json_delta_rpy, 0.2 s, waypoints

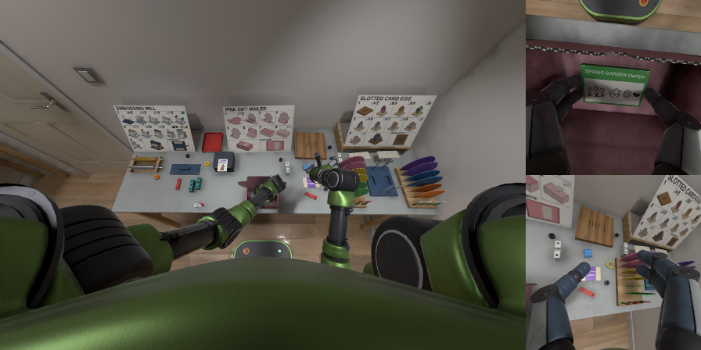R 473 -263 335, 71 -33 -62, 3 -87 50, 66, tips 0 -42 145, 12 41 146, -12 41 147. L 414 3 20, 0 -2 -100, 1 100 -2, 86, tips 0 52 145, 12 -51 146, -12 -51 147. Base. Head 0 64. Camera 94 -1 1012, 43 0 -90, 0 -100 0

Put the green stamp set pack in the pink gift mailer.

{"right": {"position": {"x": 0.1, "y": 0.1, "z": 0.0}, "rotation": {"roll": -0.1, "pitch": 0.0, "yaw": 0.0}, "thumb": {"thumb_x": 0.0, "thumb_y": -0.1, "thumb_z": -0.3}, "index": {"index_x": 0.0, "index_y": -0.2, "index_z": -0.4}, "middle": {"middle_x": 0.0, "middle_y": 1.1, "middle_z": -0.4}}, "left": {"thumb": {"thumb_x": 0.0, "thumb_y": 0.1, "thumb_z": 0.0}, "index": {"index_x": 0.0, "index_y": -1.0, "index_z": 0.5}, "middle": {"middle_x": 0.0, "middle_y": -1.0, "middle_z": 0.5}}, "head": {"pan": 0.1, "tilt": 0.0}}
